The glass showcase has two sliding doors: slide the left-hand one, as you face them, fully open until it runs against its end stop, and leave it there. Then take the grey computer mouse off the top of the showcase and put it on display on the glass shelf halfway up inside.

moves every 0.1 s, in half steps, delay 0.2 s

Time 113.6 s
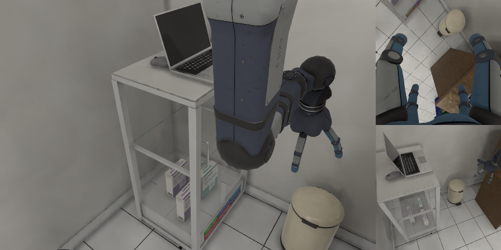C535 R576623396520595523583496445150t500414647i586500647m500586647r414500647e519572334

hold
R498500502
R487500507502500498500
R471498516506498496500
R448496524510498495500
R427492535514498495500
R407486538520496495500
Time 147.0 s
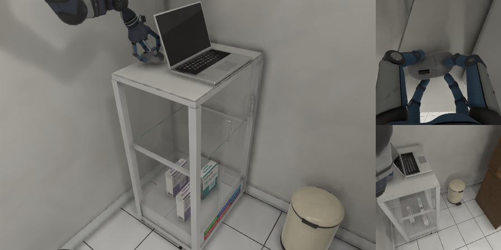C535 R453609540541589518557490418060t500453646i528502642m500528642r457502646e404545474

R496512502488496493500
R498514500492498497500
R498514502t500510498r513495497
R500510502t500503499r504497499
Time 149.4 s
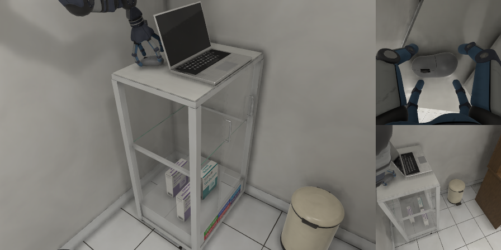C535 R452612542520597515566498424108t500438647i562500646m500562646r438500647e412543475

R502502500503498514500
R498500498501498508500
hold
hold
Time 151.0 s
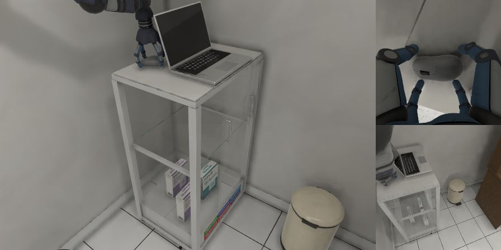C535 R453616542505599511567505426103t500441647i560500646m500560646r439500647e422540475

Ri495500500m500494500r505500500
Ri495500500m500495500r505500500
Rt500503500i495500500m500495500r505500500
Rt500504500i495500500m500495500r505500500
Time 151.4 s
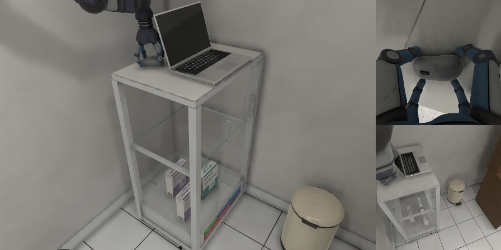C535 R453616542505599511567505426093t500444647i554500646m500553646r445500647e422540475

Rt500505500i495500500m500495500r505500500
Rt500505500i495500500m499500500r505500500
Rt500505500i501500500m500501500r505500500
Rt500505500r505500500
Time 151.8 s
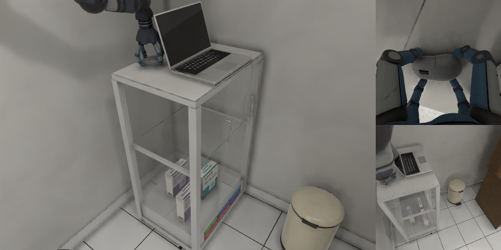C535 R453616542505599511567505426085t500450647i550499647m499550646r451500647e422540475

Rt500505500r500499500
Rt500504499i493501499m500494499r506499499
Rt500510498i483500498m500484498r515499497
Rt500516496i474500495m500475495r525499494
Rt500517496i475501494m501475494r525499493
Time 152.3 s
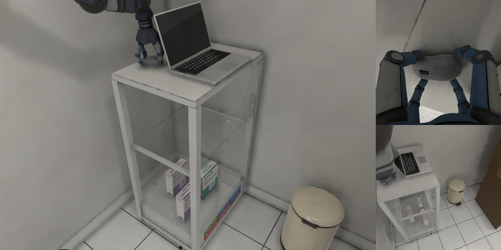C535 R453616542505599511567505426082t500453647i550500646m500550646r453501646e422540475

Ri478504495m503478495r523496494
Ri480507495m505480495r521493494
R500496502506500498500r521492494
R498490502510500495500i480508495m506480495r521491494
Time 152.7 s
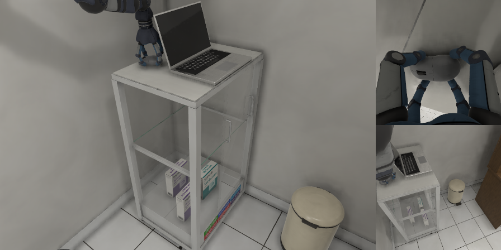C535 R453616541505599511567505426075t500455646i545496646m497546646r457504646e422540475

R498488498513500493500
R496488500515500493500
R496486496517500493500i480509495m507480495r521490494
R494480494519500491500
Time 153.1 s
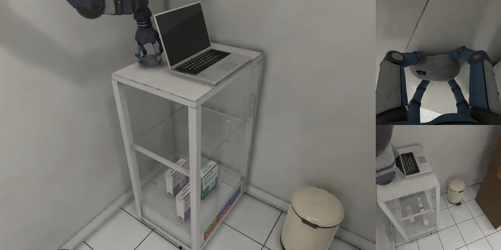C535 R452613542509598520567508427075t500455646i545496646m497546646r457503646e418546469

R493476487525500490500i480510495r521488494
R489472485529500488500
R489472483529500488500i480510495m508480496r522487494
R489474487527500488500
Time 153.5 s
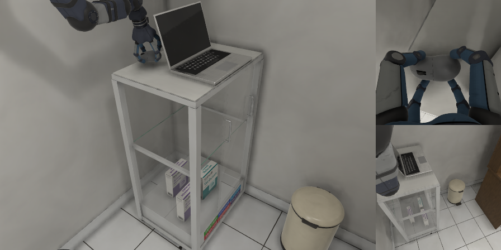C535 R451609540515593534568515428075t500455646i545497646m497546646r457503646e413554456

R493482489521500491500i480511495m509480496r521486494
R494488494515500493500
R500492498508500497500
Ri480511495m510479495r522485494
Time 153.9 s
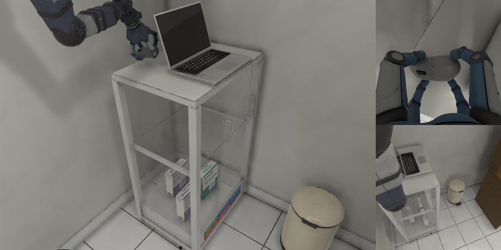C535 R449603538523584550570522432075t500455646i545497646m497546646r456502646e408558446

hold
hold
R486496471508506501500i481512495m511479495r522485493
R472494440518512501500
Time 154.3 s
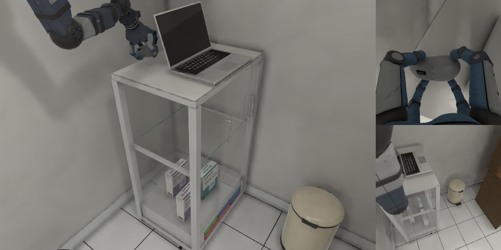C535 R449603538523583551570523432075t500455646i545497646m497546646r456502646e408558445

R462498413522514504500
R462494411524516504500
R458496407522516506500t499515497i480513495m512479495
R456496407518514507500
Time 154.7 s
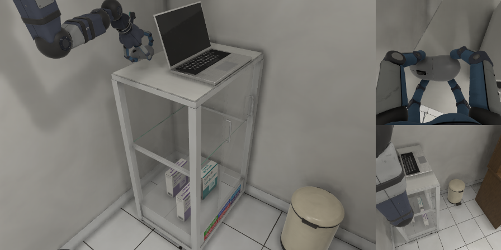C535 R444602525526576559564532430075t500455646i545498646m497546646r456502646e398561424

R458496407516514507500
R460496409514514507500t499515496i481514494m513479494
R462498413511512509500
R465498423509510509500
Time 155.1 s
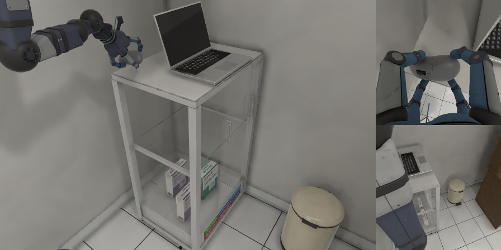C535 R435601505529570565554545428075t500454646i545498646m497546646r456502646e387558401

R472498440508508507500
R483498459506506504500t499515496m514479494
R491500479
hold
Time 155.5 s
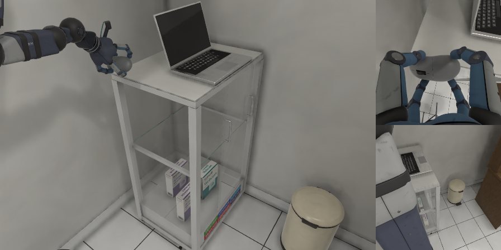C535 R428600490530567568546552428075t500455646i545498646m497546646r456502646e379551387

hold
Rt499515497i480515494m515479494
hold
B501497503
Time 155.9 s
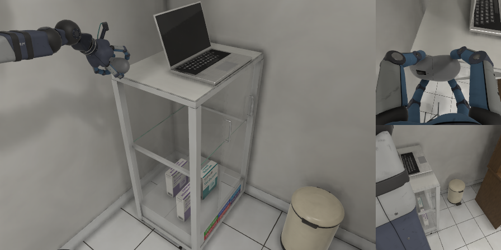C535 R427600489530567568545553428075t500455646i545498646m497546646r456502646e378550387

B503493507
B505487512
B506482517
B508477522
B510472527
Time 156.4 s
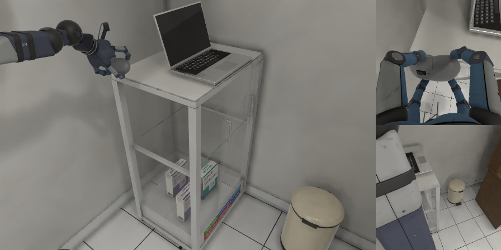C535 R429600487529567569547553429075t500455646i545498646m497546646r456502646e384550383

B512468532
B514463537
B516459541
B518454545
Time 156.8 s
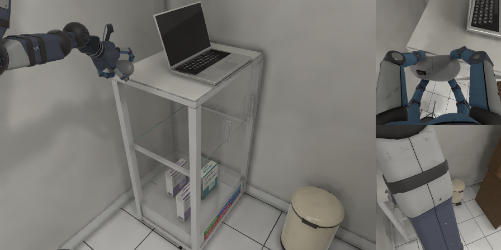C535 R434600481523567571553553433075t500455646i545498646m497546646r456502646e399550373

B520451549
B521447552
B522444555
B524441558
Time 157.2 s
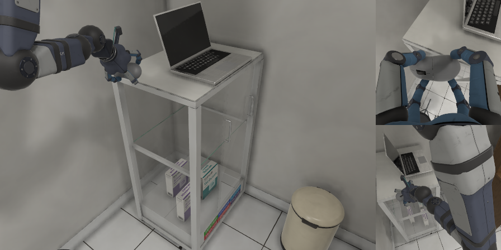C535 R444600472511567573563553442075t500455646i545498646m497546646r456502646e424550361

B526439561
B526437564
B527435566
B528433567
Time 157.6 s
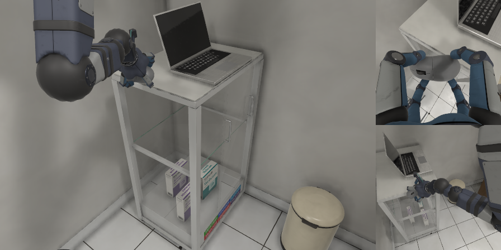C535 R456600465500567574571553453075t500455646i545498646m497546646r456502646e458550351

B529431568
B529430569
B529430570
B529431570
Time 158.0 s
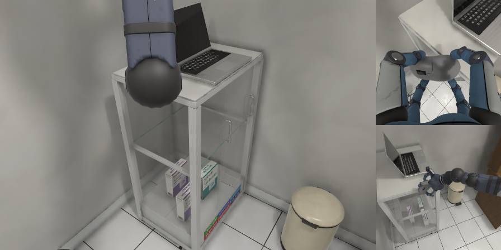C535 R473600458485567573579553468075t500455646i545498646m498546646r456502646e498550347

B529431569
B528431568
B528432568
B527434567
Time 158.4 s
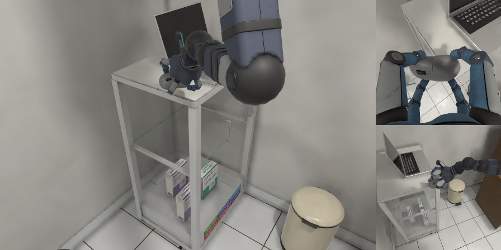C535 R493600455469567567584553487075t500455646i545498646m498546646r456502646e539550351

B527436564
B526438562
B525440560
B523443557
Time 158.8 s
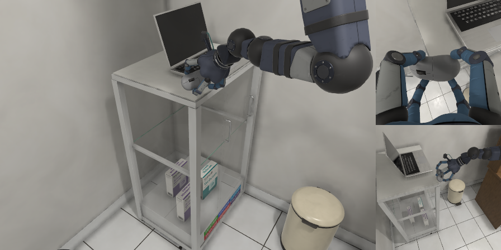C535 R510600456456567560585553504075t500455646i545498646m498546646r456502646e575550363

B521446554
B520449550
B518453546
B517457542
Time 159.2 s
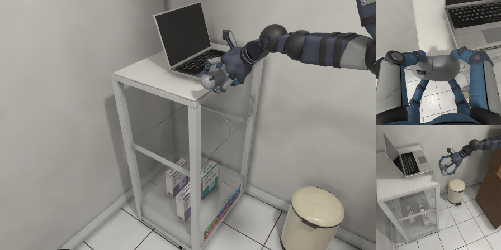C535 R524600459447567552583553517075t500455646i545498646m498546646r456502646e603550378

B515461539
B513465534
B511470529
B509476524
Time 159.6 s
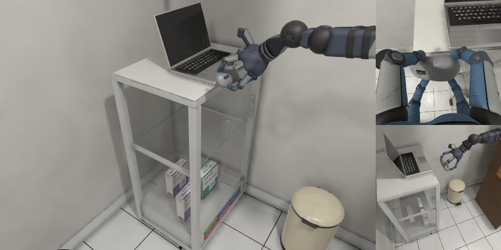C535 R533600462442567546581553526075t500455646i545498646m498546646r456502646e622550391

B507481520
B505485515
B503490510
B502495504
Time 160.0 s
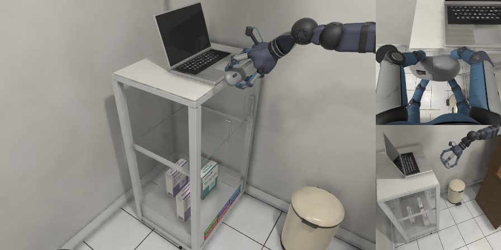C535 R539600465438567542579553532075t500455646i545498646m498546646r456502646e631550399

hold
hold
hold
R500500500
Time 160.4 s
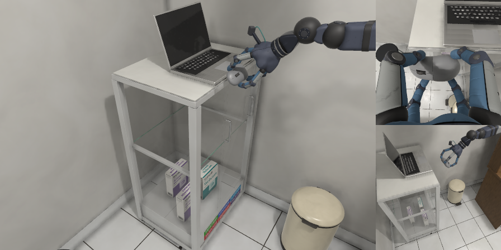C535 R539600465438567541579553532075t500455646i545498646m498546646r456502646e632550400

R500504500
R500512500e500512500
R500520500e500524500
R500526500e500530500
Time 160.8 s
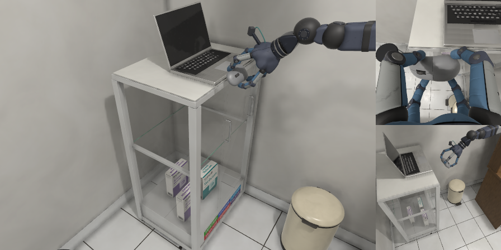C535 R539601465438567541579553532075t500455646i545498646m498546646r456502646e632551400

R500532500e500534500
R500540500e500540500
R500546500e500544500
R500550500e500544500
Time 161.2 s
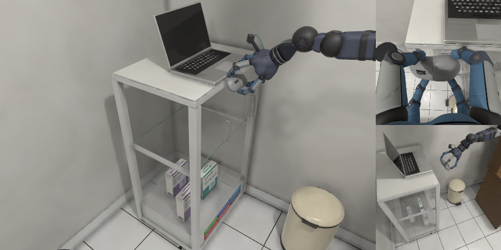C535 R540610465438567541579553532075t500455646i545498646m498546646r456502646e632559400

R500550500e500544500
R500548500e500544500
R500546500e500544500
R500544500e500542500
